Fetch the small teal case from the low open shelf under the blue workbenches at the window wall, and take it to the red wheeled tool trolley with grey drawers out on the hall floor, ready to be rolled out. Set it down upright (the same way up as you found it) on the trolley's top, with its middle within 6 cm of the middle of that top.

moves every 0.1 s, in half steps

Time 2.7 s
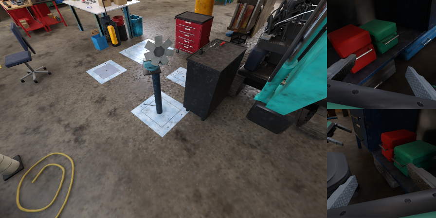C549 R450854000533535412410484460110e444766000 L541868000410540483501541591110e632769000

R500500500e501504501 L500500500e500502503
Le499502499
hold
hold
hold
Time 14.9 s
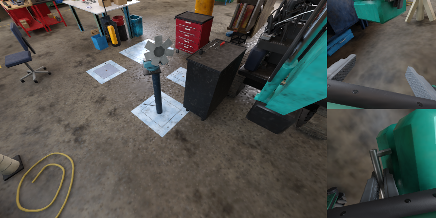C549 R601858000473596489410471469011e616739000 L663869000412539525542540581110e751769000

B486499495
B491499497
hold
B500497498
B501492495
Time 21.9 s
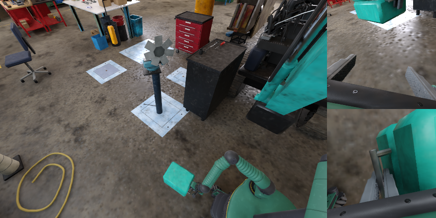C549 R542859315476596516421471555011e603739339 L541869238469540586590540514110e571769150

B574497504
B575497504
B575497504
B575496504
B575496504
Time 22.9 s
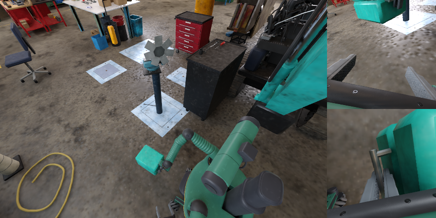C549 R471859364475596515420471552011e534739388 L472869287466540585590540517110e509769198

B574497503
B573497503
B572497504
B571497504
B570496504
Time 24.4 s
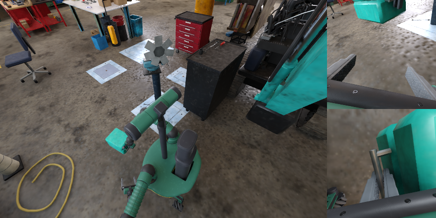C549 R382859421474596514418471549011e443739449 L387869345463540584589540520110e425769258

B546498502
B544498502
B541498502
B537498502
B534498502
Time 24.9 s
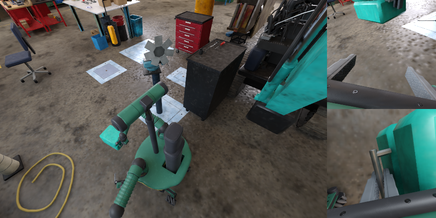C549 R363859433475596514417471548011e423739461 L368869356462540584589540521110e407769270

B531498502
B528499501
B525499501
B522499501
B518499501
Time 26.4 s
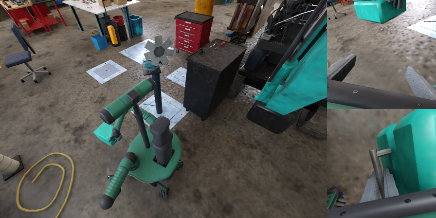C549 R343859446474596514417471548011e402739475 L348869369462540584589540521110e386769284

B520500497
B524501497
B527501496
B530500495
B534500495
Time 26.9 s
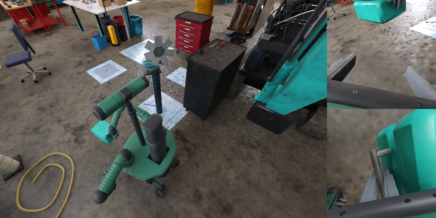C549 R331859455475596515418471549011e392739482 L335869378463539584589540520110e373769291

B537501495
B540501494
B543500494
B546500494
B549501493
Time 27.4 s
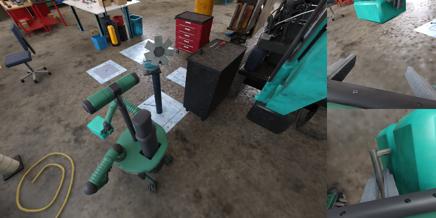C549 R313859469475596515419471551011e374739495 L315869392465540585590540518110e352769304

B551501492
B554501492
B556500492
B559500491
B561501491
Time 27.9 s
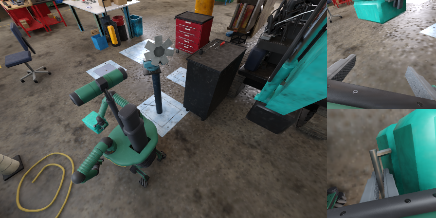C549 R289859489475596516421471554011e352739512 L289869413468540586590541515110e323769323

B563501491
B565501491
B566501490
B568500490
B570500490
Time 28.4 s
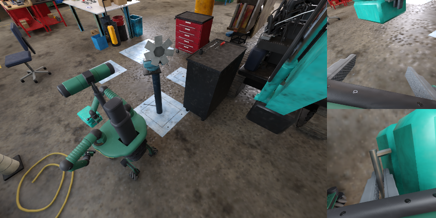C549 R264859511476596517423471556011e325739534 L261869434471539587591540512110e290769346

B571501490
B572501489
B573500489
B574500490
B575501489
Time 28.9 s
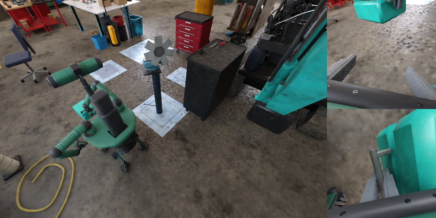C549 R235859539477596518425471559011e297739560 L229869463474540588591540508110e254769373

B576501489
B576501489
B576501489
B575500489
B575500489
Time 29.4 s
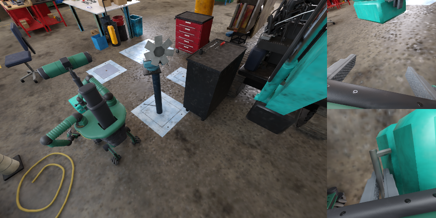C549 R202859573478596519428471563011e269739587 L193869496479540589591540504110e217769403

B575501489
B575501489
B575501489
B574500489
B572500490
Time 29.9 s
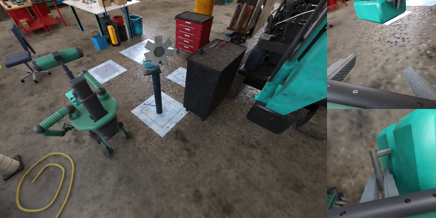C549 R175859604478596520431471566011e242739616 L163869528482540590592540500110e183769434

B571501490
B570501490
B569501490
B567500490
B565500490
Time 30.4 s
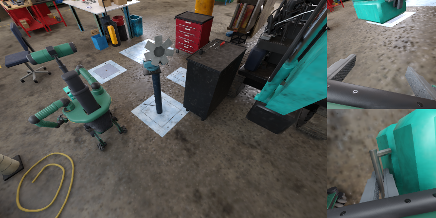C549 R153859631479596520433471568011e218739644 L138869556486540591591540497110e152769464

B564501491
B562501491
B559501491
B557501492
B554500492
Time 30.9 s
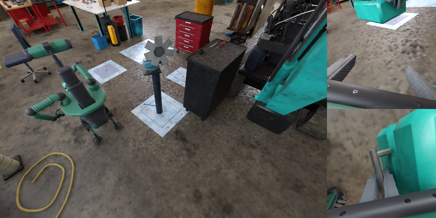C549 R131859661480596521436471571011e198739668 L113869586489540591591540494110e126769491

B552500492
B549501493
B547501494
B544500494
B541500494
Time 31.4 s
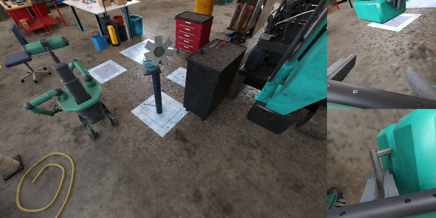C549 R116859682480596522437471572011e182739689 L096869608491540591591540491110e106769513

B537500494
B534501495
B532501495
B529500496
B525500497
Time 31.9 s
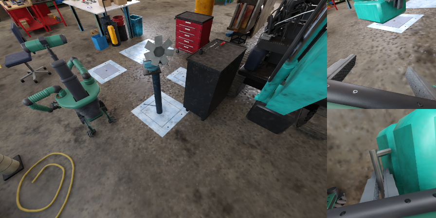C549 R106859697481596522439471573011e172739703 L085869623493540592591540490110e092769529

B521500497
B517501497
B514501498
B511500498
B508500499
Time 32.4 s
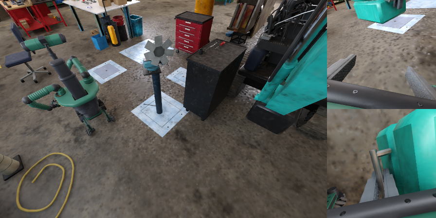C549 R101859704481596522439471574011e167739710 L079869630494540592591540489110e085769537

hold
B503500499
B508499495
B516498491
B525497486
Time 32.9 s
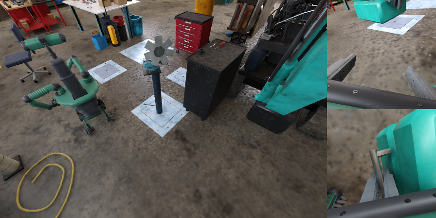C549 R100858710481596523441471575011e166739714 L077869637495539592591540487110e081769542

B533496481
B541495477
B548494474
B553493470
B558492467
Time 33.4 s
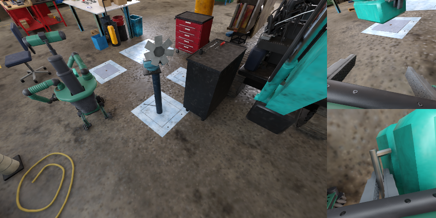C549 R097859740484596524448471580011e163739736 L067869669505539592589540478110e063769572

B563491464
B567491463
B568491462
B569491461
B569490461
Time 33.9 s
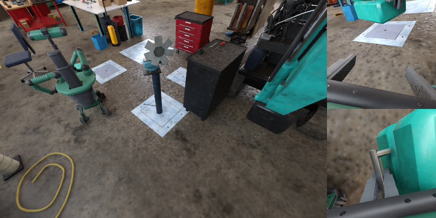C549 R097859779487596526459471587011e163739770 L058869713516539590585540467110e041769622

B568490462
B565491463
B561492465
B556493468
B551493471
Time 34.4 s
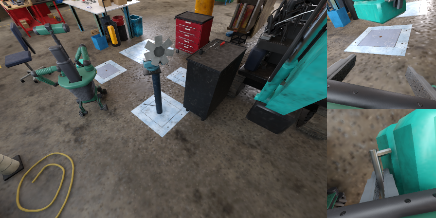C549 R104859823491596528473471592011e167739801 L056869763530540587579540455110e026769672

B545494475
B538495479
B530497483
B522498487
B513499492
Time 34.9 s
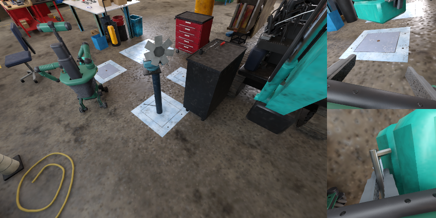C549 R109859843493596528479471593011e171739819 L057869786535540585576540449110e020769700

B505499497
B503499499
B505497498
B508496496
B512494494
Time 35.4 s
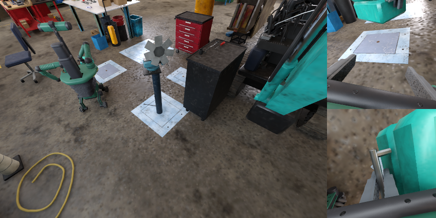C549 R111859846493596528480471594011e172739822 L058869791536539584576540448110e020769705

B515492491
B519490490
B522489488
B525487486
B529486485
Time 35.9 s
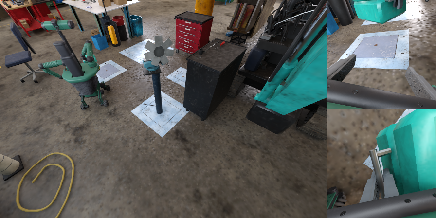C549 R121859861495596529484471594011e180739832 L065869807540539583573540445110e023769722

B532484483
B535482481
B538481480
B540480478
B543478477
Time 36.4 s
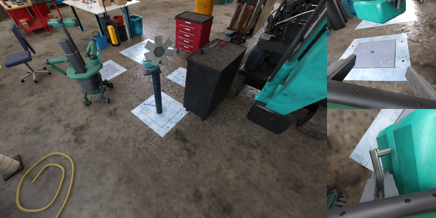C549 R137859884497596529491471595011e193739851 L077869835546539579569540440110e029769752

B546476475
B548475474
B550474473
B553473471
B555471470
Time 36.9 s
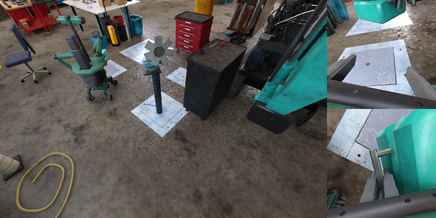C549 R162859914500596530501470596011e214739874 L098869871554539574562540433110e041769793

B556470470
B558469469
B560468466
B562468466
B563467466
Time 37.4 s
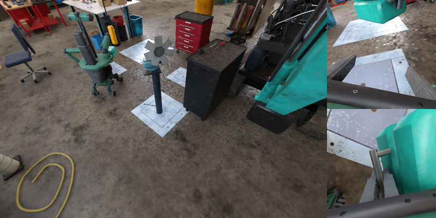C549 R196858945503596529513471595011e242739899 L127869911563539567553540426110e060769840

R501488504513500499500 B564467466
B564466465
B565465464
B566465464
B567465464
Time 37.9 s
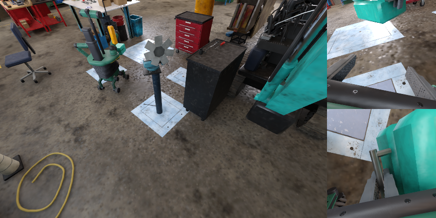C549 R238858974507595529526470592011e277739923 L165868950572540558543540419110e089769888

B567465464
R501488504510500496500 B566465464
B566465464
B566465464
B566465464
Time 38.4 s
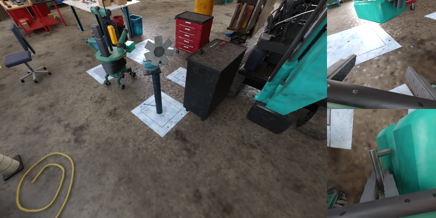C549 R284858998511596528539470587011e315739942 L208869984579540547531540414110e124769934

B566465464
R503490503 B565466465
B563466465
B562467466
B561468467
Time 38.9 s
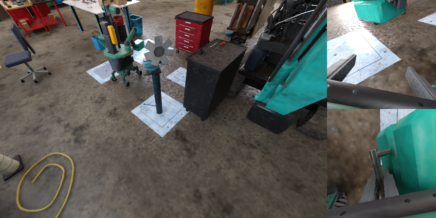C549 R331858999514596526550471581011e355739954 L254869999584540536519540411110e164769972

B560469468
B558470469
B556471469
B554472470
B553472472
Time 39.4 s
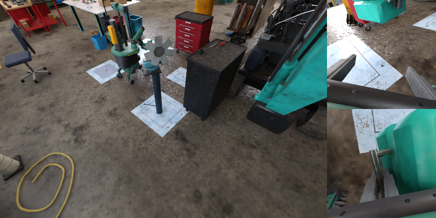C549 R373859999517596524559471575011e391739962 L297869999588540526509540409110e204769999

B551473473
B548475474
B545477475
B542478477
B540480478
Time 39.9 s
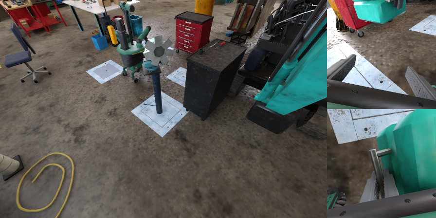C549 R409859999519596522566471569011e421739964 L333869999590540517500540409110e239769999

B537481480
B534482481
B532484483
B529486485
B525487487
